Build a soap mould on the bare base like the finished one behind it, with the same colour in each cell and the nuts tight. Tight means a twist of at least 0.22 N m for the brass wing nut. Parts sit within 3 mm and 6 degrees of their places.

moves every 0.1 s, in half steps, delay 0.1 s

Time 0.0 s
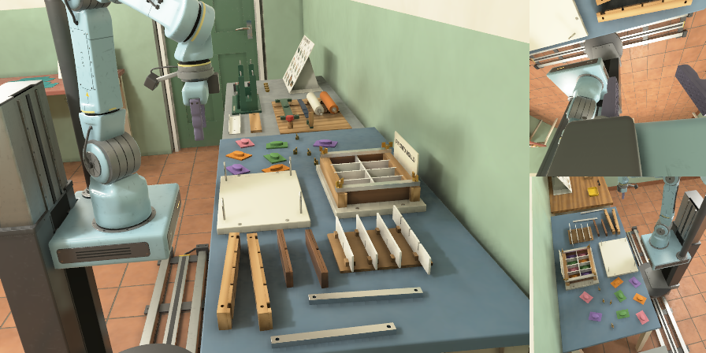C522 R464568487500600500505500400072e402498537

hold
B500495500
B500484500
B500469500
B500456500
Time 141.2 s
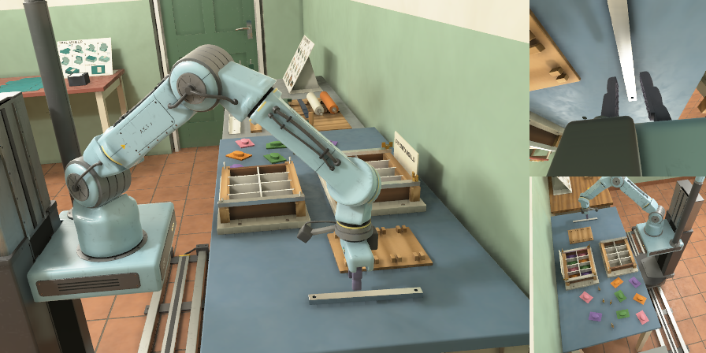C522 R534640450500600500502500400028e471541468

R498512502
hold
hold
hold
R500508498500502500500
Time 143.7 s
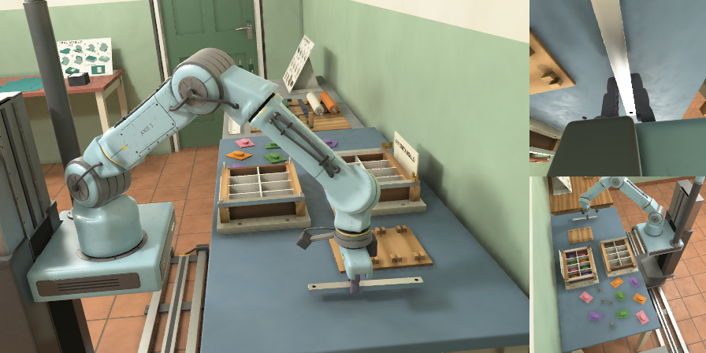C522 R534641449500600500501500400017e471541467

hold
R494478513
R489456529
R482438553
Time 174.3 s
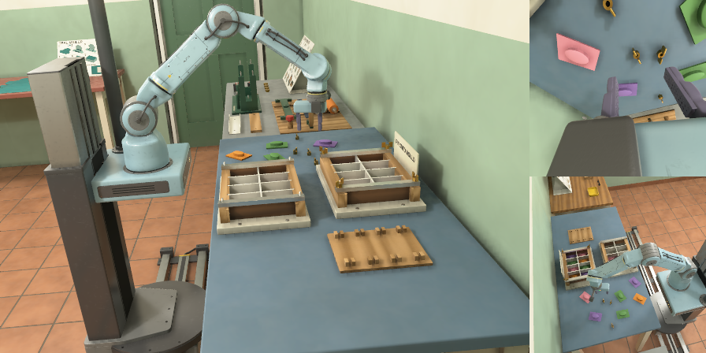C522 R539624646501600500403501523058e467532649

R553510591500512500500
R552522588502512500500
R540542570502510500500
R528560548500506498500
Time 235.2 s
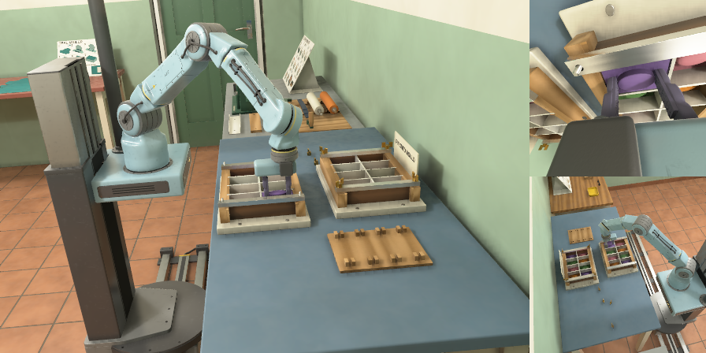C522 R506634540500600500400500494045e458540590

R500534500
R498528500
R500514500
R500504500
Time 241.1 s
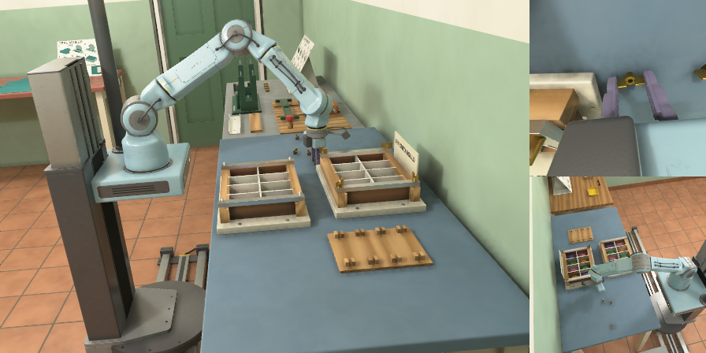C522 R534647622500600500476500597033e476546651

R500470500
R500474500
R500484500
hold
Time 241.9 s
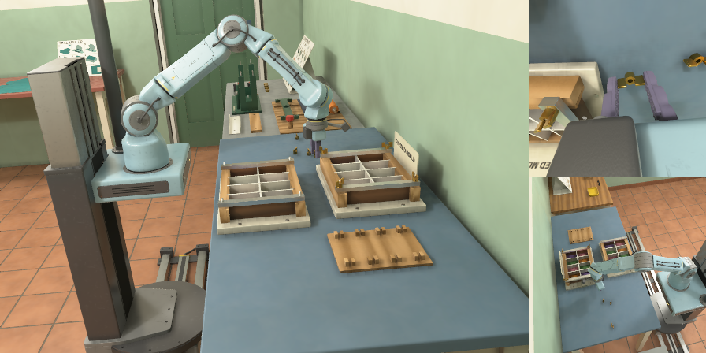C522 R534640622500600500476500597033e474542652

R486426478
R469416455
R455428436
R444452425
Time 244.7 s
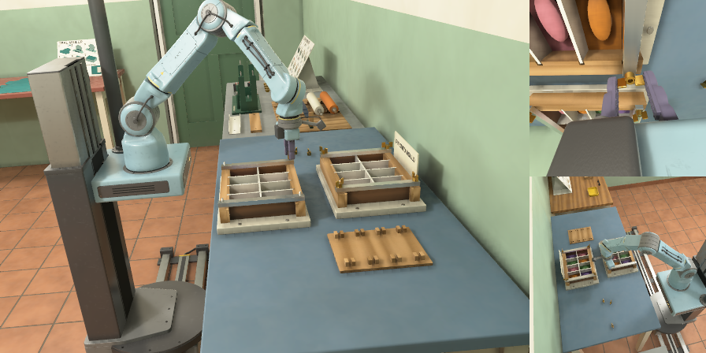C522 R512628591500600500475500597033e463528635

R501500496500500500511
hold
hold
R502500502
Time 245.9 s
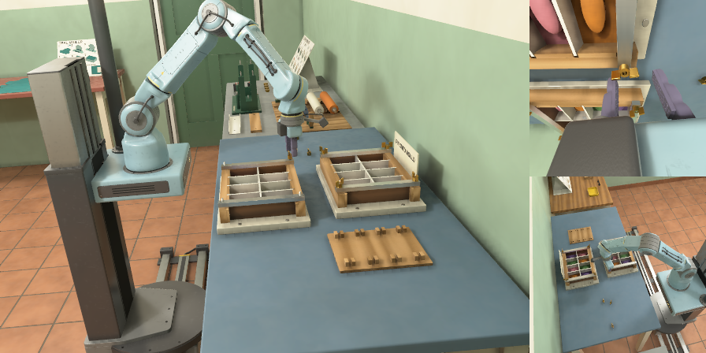C522 R513626593501600500475500597044e463528636

R460500506e477478498
R469500518e479480506
R488500531e487490517
R505500538e498498521
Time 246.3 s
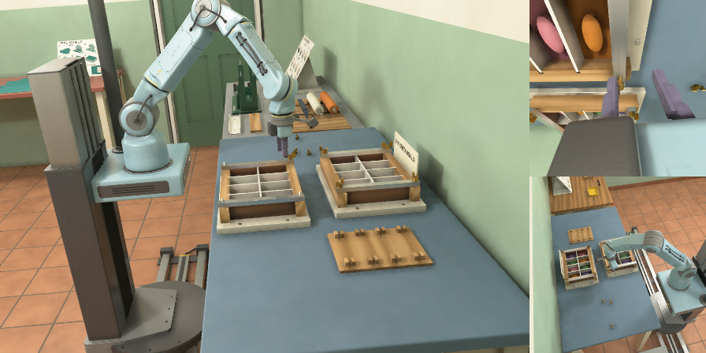C522 R507626595501600500475500597044e459524636

R523500532
R536502517
R540502498500500500500
R533500479
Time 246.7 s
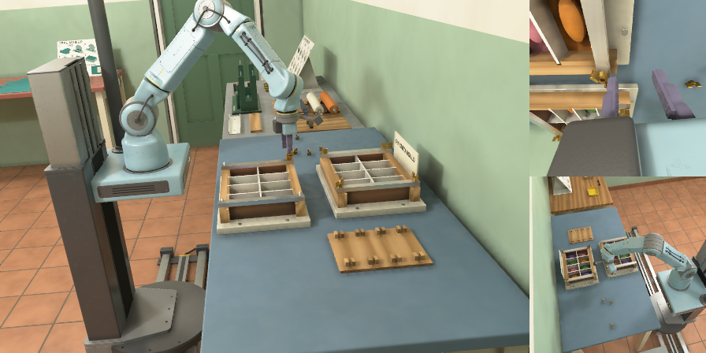C522 R512626600500600500475500597044e460525640

R512500467
R495500464
R476500470
R462500483
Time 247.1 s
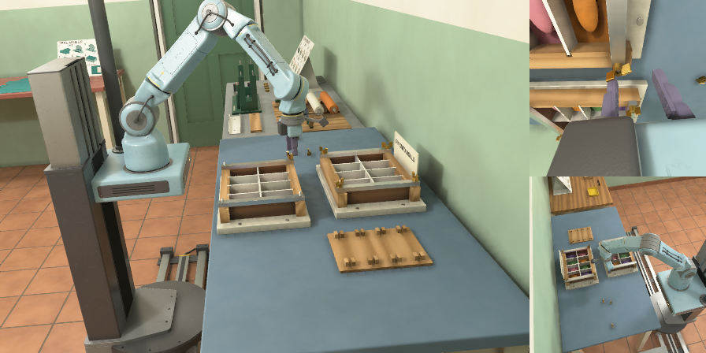C522 R514627594500600500475500597044e463528637

R459500500
R467500517
R488502533
R505500538
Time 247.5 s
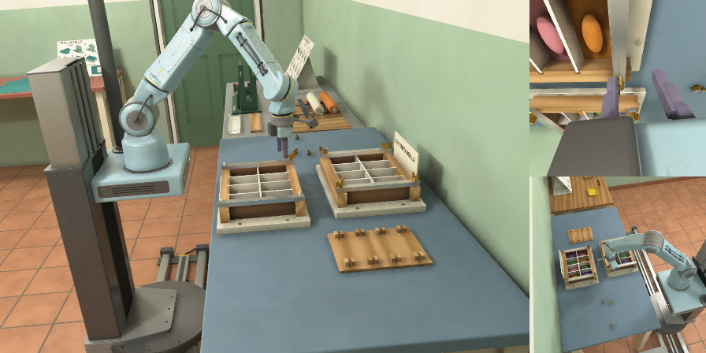C522 R507627596501600500475501597044e459524638

R522500530
R536502515
R538502497
R533500479
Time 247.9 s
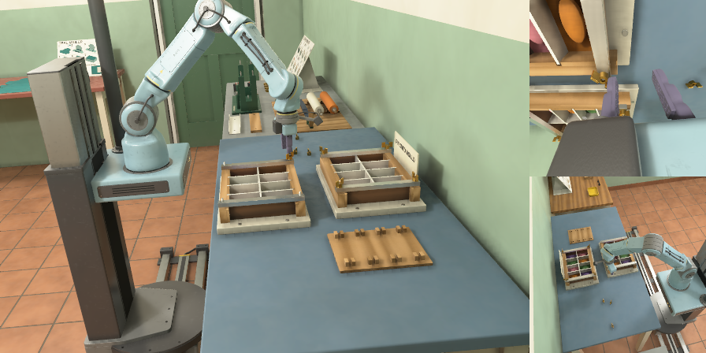C522 R512627600500600500475500597044e461525640

R512500467
R495500464
R476500470
R464500483
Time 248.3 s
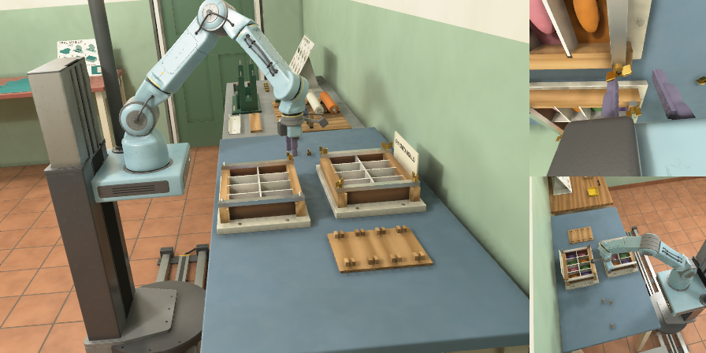C522 R514627594500600500475500597044e463528637

R460500502
R467500519
R488500533
R505500538
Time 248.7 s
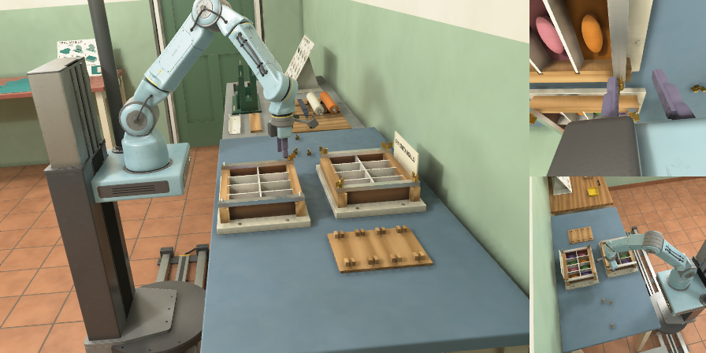C522 R507627595501600499475501597044e460524637

R522500530
R536502515
R538502499
R531500482
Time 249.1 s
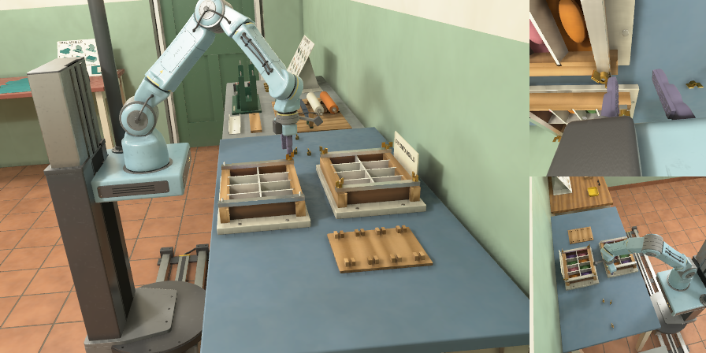C522 R512627600500600499475501597044e461526640

R512500467
R497500462
R478500470
R464500483
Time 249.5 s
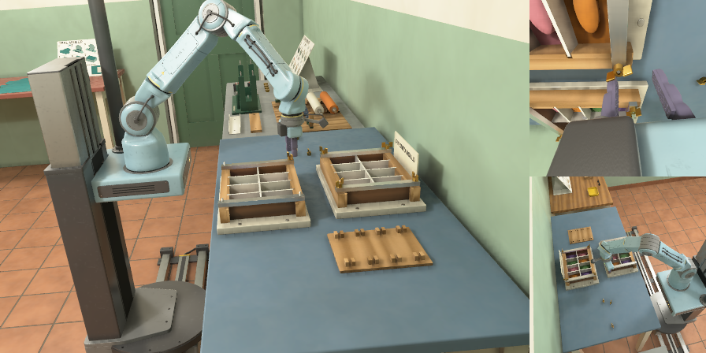C522 R514627594500600500475500597044e463528637

R460500502
R467500519
R486502533
R505502536e495496515
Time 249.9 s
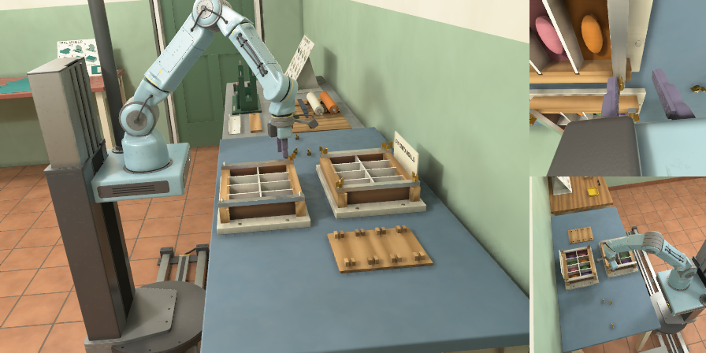C522 R507627595501600500475501597044e460524637

R524500530
R538500517
R540502498
R533502481
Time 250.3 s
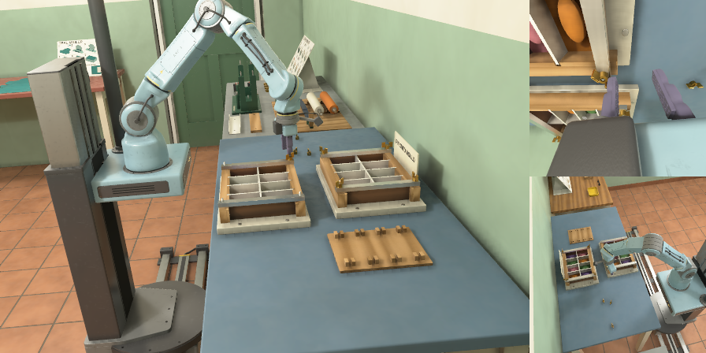C522 R513627599500600500475500597044e462527639

R520502467
R511500463
R496500470
R486500482
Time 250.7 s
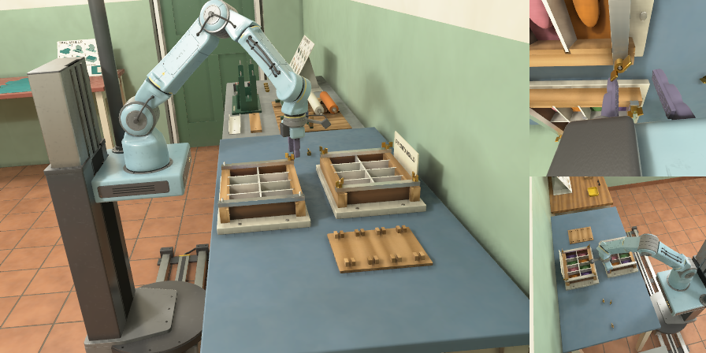C522 R516628593500600500475500597044e464529636

R480500492
R475500497
R474498501
R476498503
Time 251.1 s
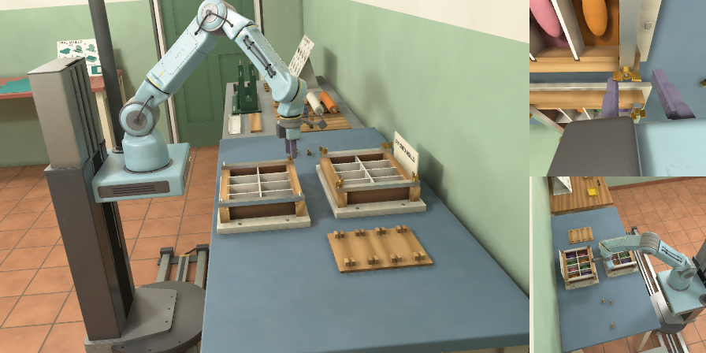C522 R513628592501600499475501597044e462527635

R480498504
hold
hold
R490498502
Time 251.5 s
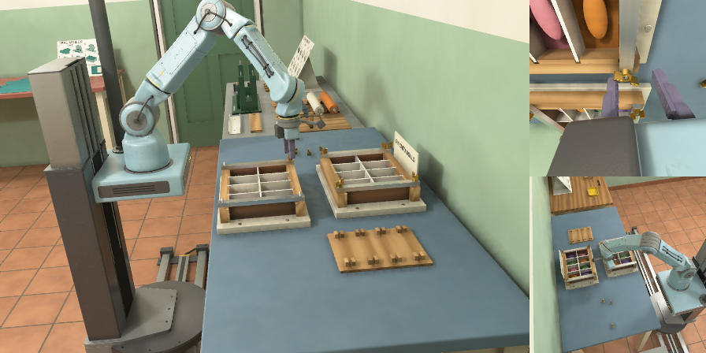C522 R512628592502600499474501597044e462527635

R498496500
R502480500
R505466505
R511470522
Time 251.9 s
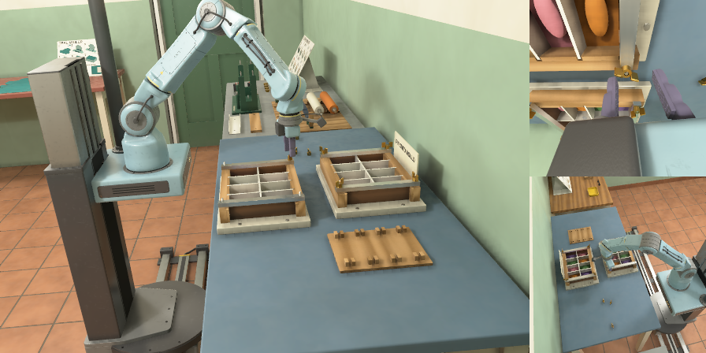C522 R513625592501600500475501597044e462527635

R517484544500502500500
R524496569500504500500
R530500588500506500500
R532502600500506500500
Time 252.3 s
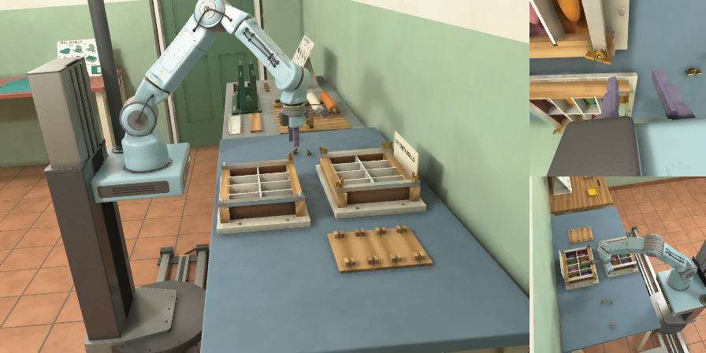C522 R517622604501600500477500597044e461525641

R530502602500504500500
R532500602500504500500
R534502597500506500500
R531520596500506500500
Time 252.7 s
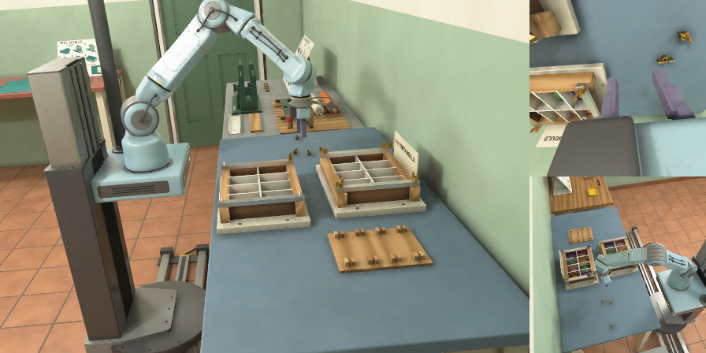C522 R524622626501600499481501598044e461528654

R529540586500504500500
R523554565
R515560544502502500500e524534518
R506556521e522528506
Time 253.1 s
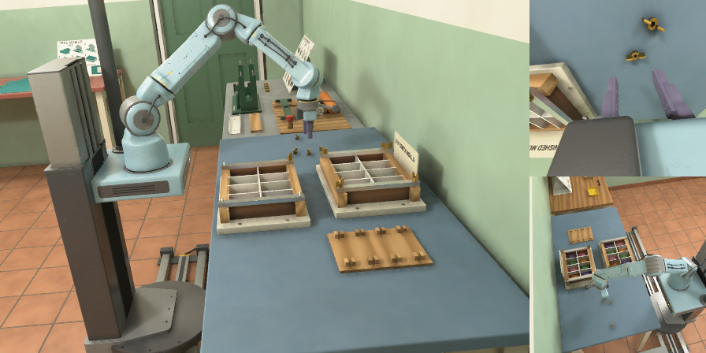C522 R530631643500600499484501599044e465535665

R501546506e517522503
R500530500e510514500
R500514498e506506499
Re502502500
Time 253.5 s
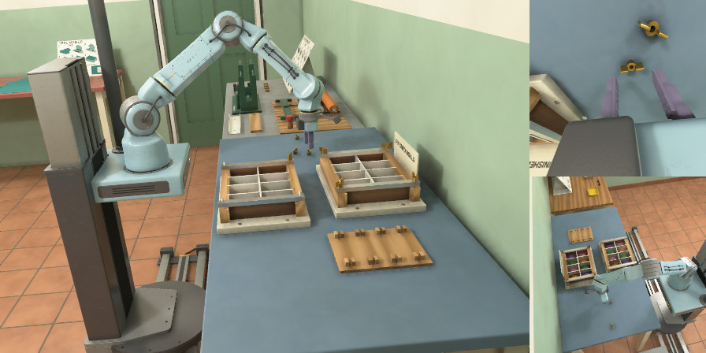C522 R531640644500600500484500599044e468540666

R500502500
hold
hold
R500508500
R500518500
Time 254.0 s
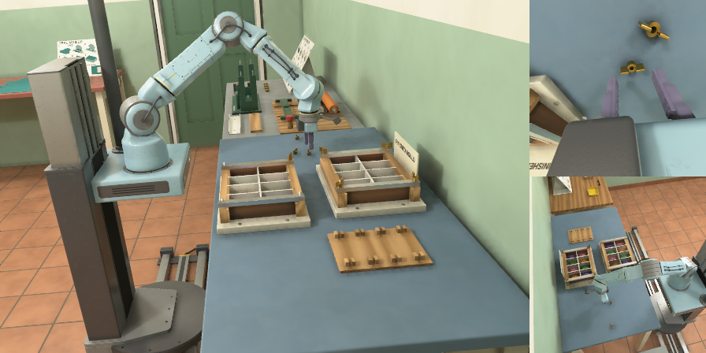C522 R530640644500600500484500599044e469540666

R498528502
R499528506
R499520506
R499510504
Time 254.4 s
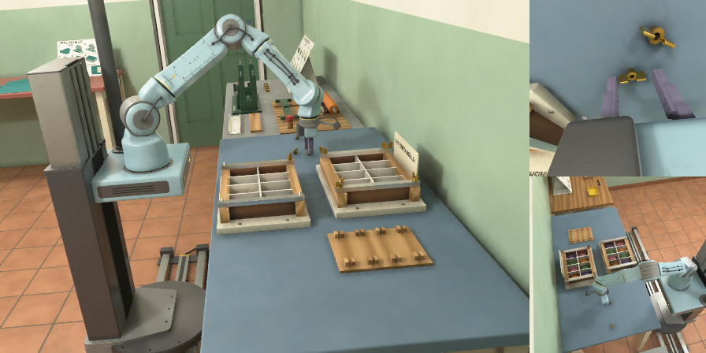C522 R530645645500600500484500599044e471543667

hold
R500500500
R500500500498500500460
R500500500498500500460
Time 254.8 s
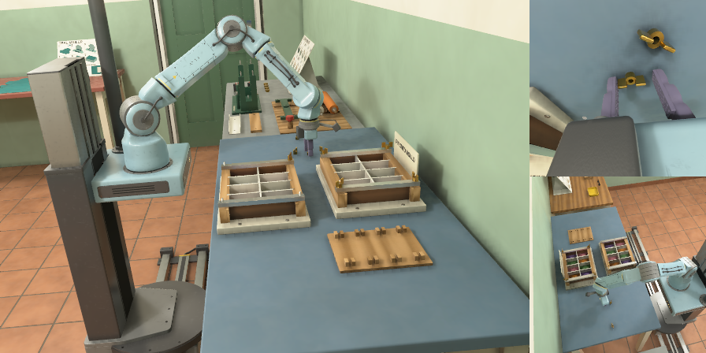C522 R530647645500600500484500599044e471544667

R500500500500500500460
hold
hold
hold
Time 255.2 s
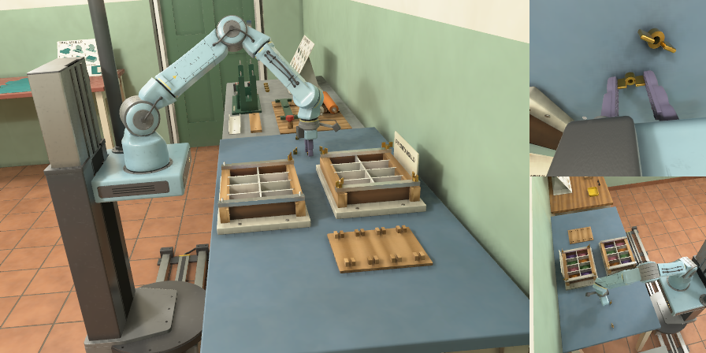C522 R530647645500600499484501599033e471544667

R500496500
R500486500
R500474500
R500470500
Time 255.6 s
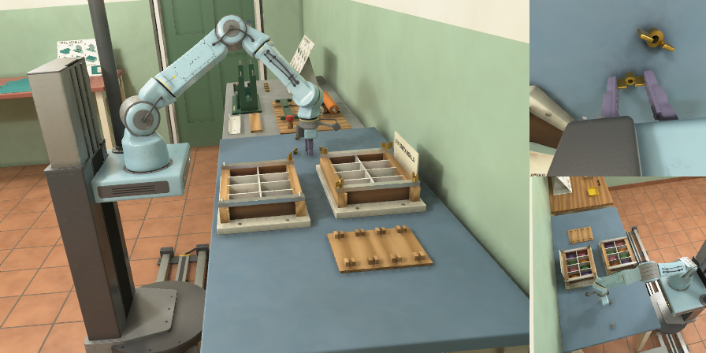C522 R530645645500600500484500599033e470543667

R500474500
R500486500
R500496500
hold
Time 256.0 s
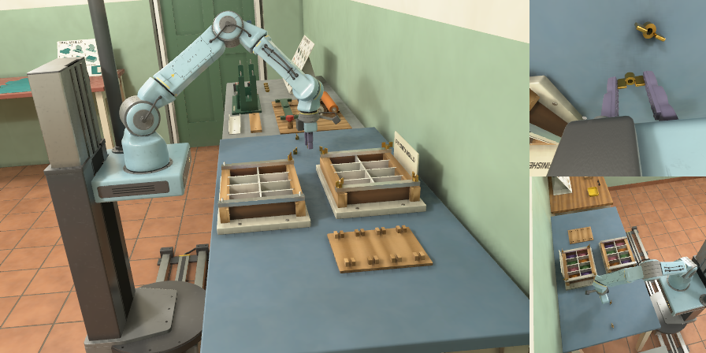C522 R530640645500600500484501599033e468540667

hold
R498480488500496500500
R497458472500490500500
R494440448500480500500
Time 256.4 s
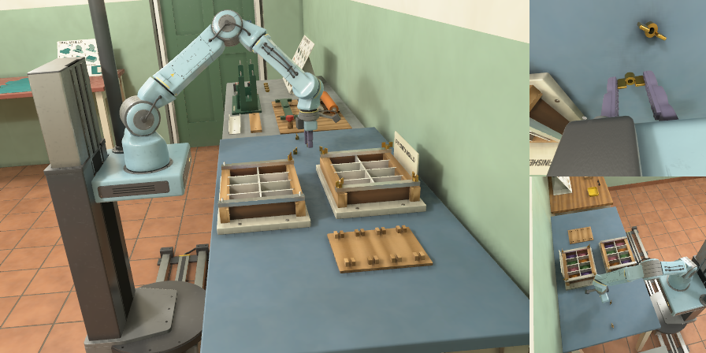C522 R530637644500600499482501598033e468539667

R494434428500470502500
R493436414500466502500
R492444408500464500500
R491466404500462500500
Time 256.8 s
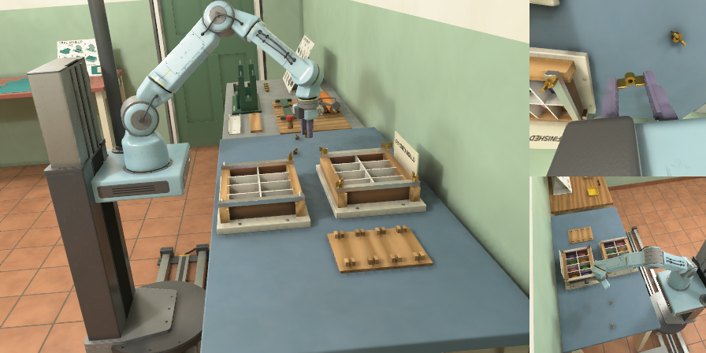C522 R528624627500600500460500592033e464531656

R491484394500458500500
R491496394500458500500
R489500392500458500500e504502418
R489500394500458502500
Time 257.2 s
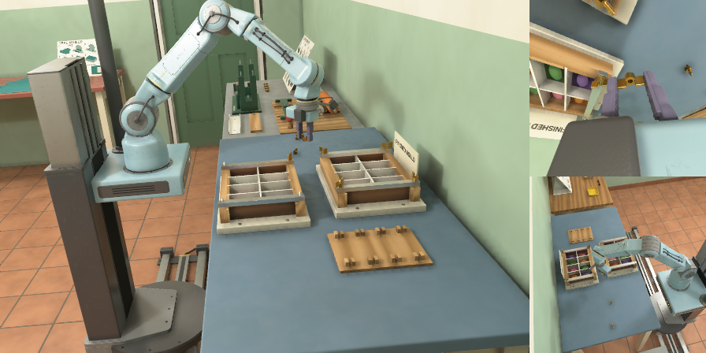C522 R526620604500600500433500575033e464528640

R491500394500456500500
R492500396500456500500
R492500398500458500500
R491500394500456500500
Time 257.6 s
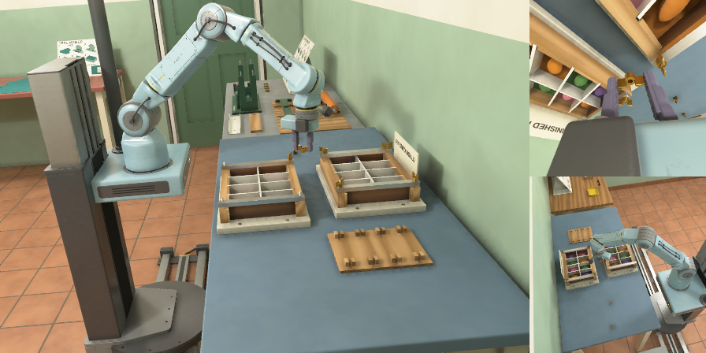C522 R524620581500600500413500549033e464530623

R489500394500456500500
R487498394500458500500
R487500394500458500500
R490500396500458500500
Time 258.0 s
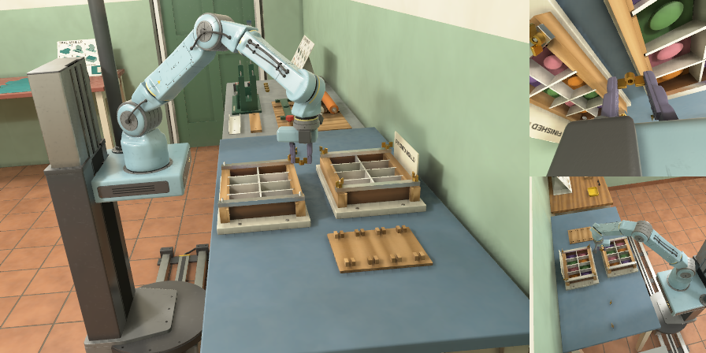C522 R521620557499600501402499518033e463535606

R490500396500458500500
R490500410500464500500
R493502432500472498500
R496506458498482498500
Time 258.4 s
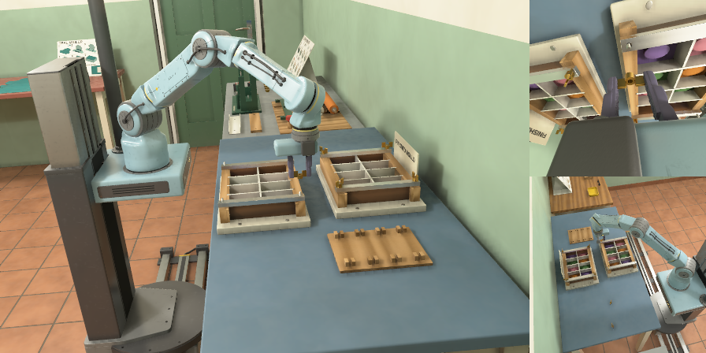C522 R519620536499600501401499488033e462544590

R498512478498492500500
R501518494
R500524500
R498516502
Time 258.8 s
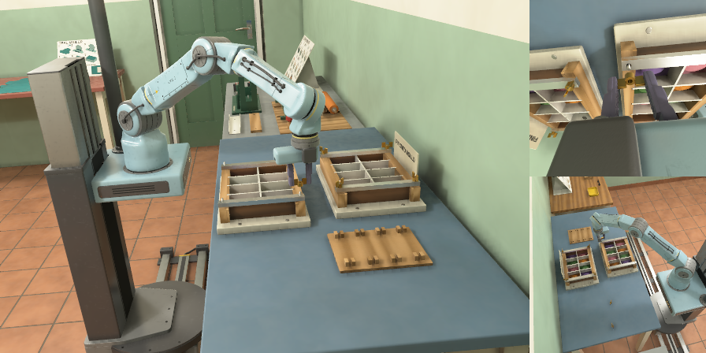C522 R518623532499600500402499482033e462548586

R500506502
hold
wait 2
R500504500
R500508498
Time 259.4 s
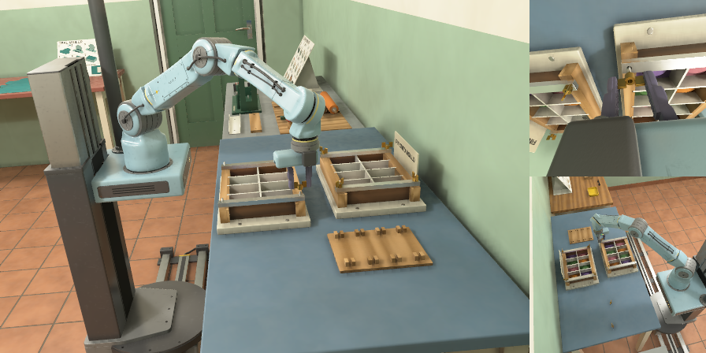C522 R518625532499600500402499482033e462549586

R500512498
R500512500
R500512502502500500500
R500508500
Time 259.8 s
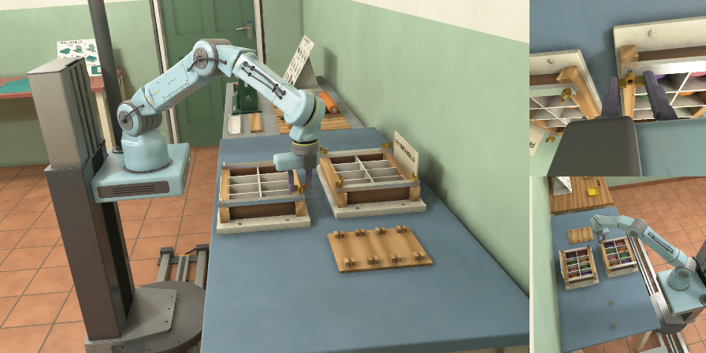C522 R518627532499600500402499482033e463550585

R500504500
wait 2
R502500500
R504498499500500500514
R504498499500500500511
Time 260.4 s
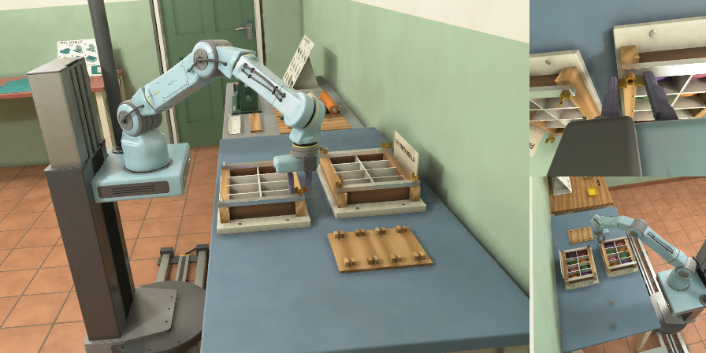C522 R518628532500600501402500482033e463550585

hold
hold
R498498502
R500496510
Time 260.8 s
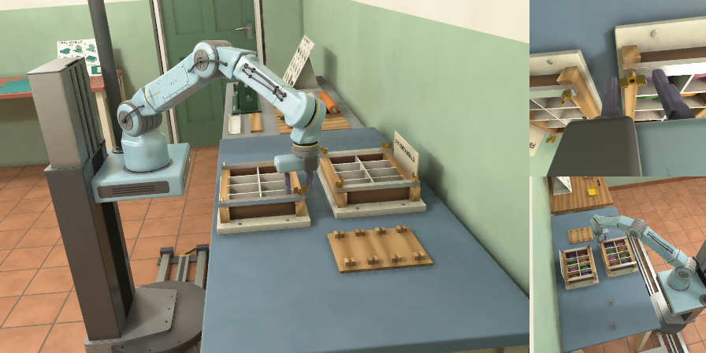C522 R519628532500600501402500482044e463551585

R501492516
R495494515
R487496509
R485496499
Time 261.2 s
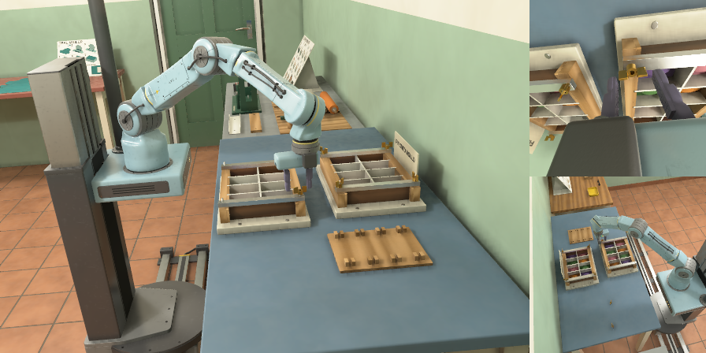C522 R519627535500600501402500482044e463548587

R490498490
R497502476
R501502463
R490502459
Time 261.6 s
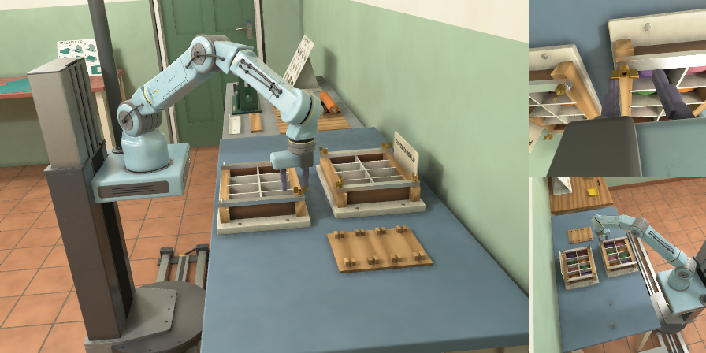C522 R517626533500600501402500482044e462548586

R478502470
R469500490
R464500505498500500500
R470500524
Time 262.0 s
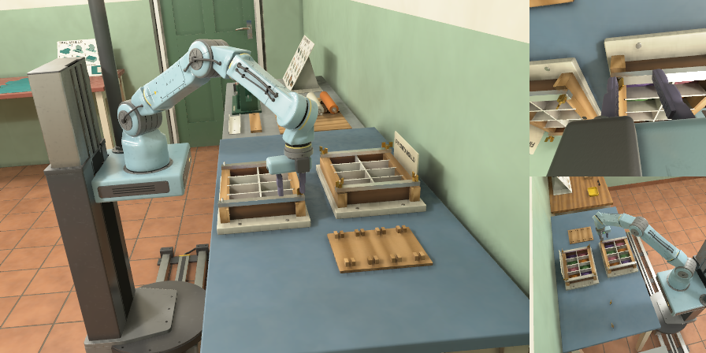C522 R513626527500600501402500482044e460549583

R487498537
R508500539
R525500532
R534500516
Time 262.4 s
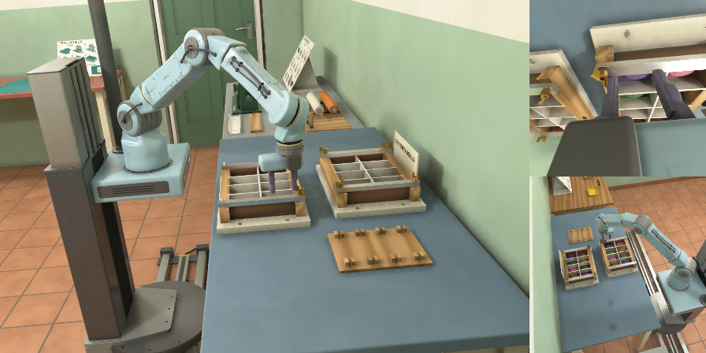C522 R510626533500600500402500482044e458542587

R536500497
R530502476
R513502463
R494502460
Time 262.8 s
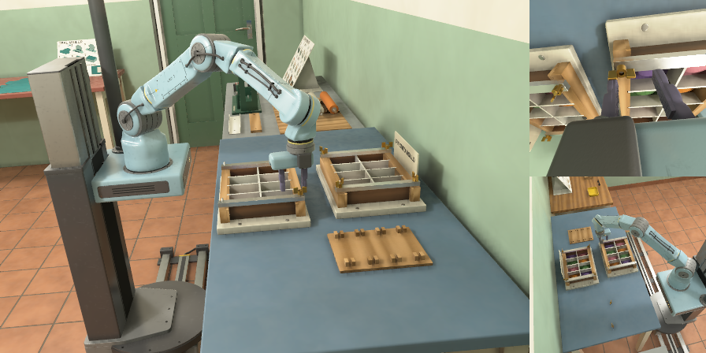C522 R516626533499600500402499482044e462547586

R478502470
R469500488
R464500503
R472500522
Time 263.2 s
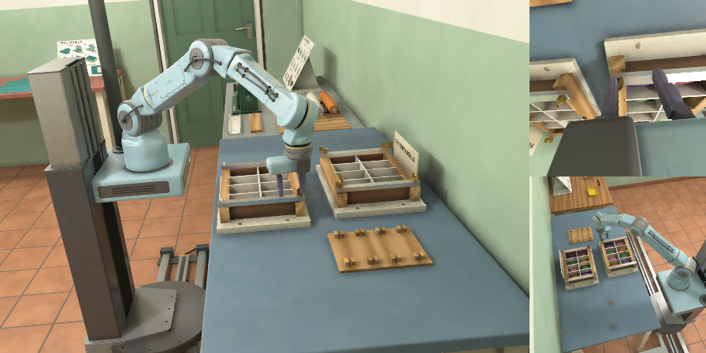C522 R513627527500600500402500482044e460548583

R487500537
R508500539
R523500532
R533500514
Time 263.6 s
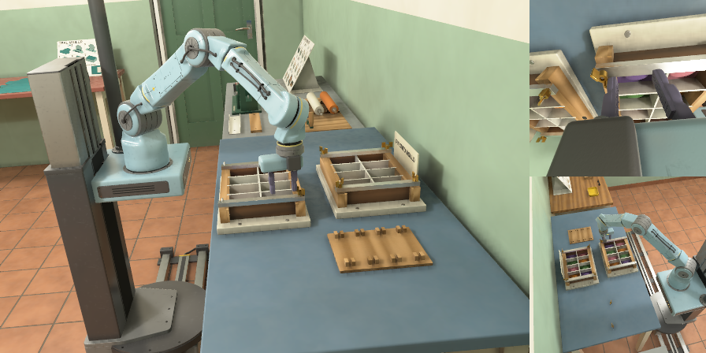C522 R510627533500600500402500482044e458543587

R538500495
R532500477
R515502464
R492500461
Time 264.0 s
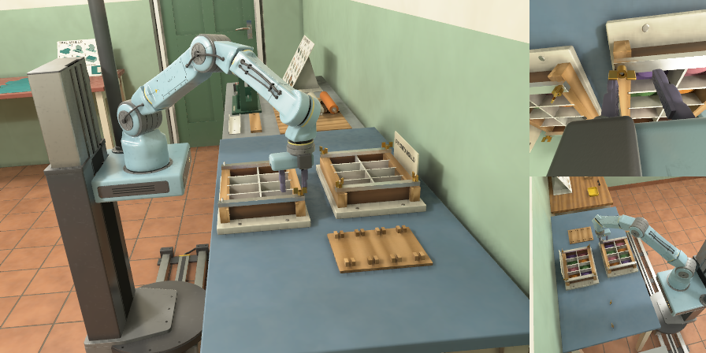C522 R517627533499600500402499482044e462548586

R478500470
R467500488
R462500505
R470500524e480462512
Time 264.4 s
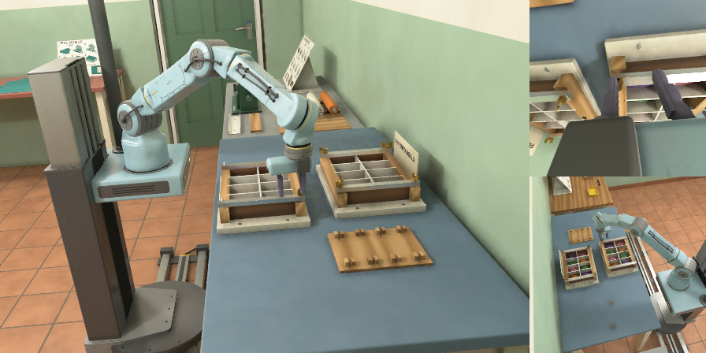C522 R513627527500600500402500482044e460549583

R487500535
R507500537
R525500532
R533500514
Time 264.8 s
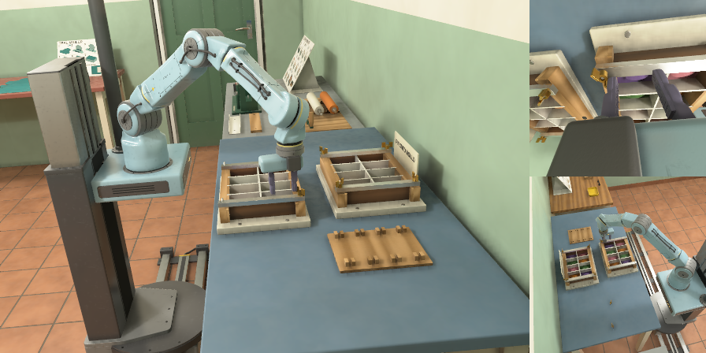C522 R510627533500600500402500482044e458542586

R536500495
R530502476
R513502463
R494502460
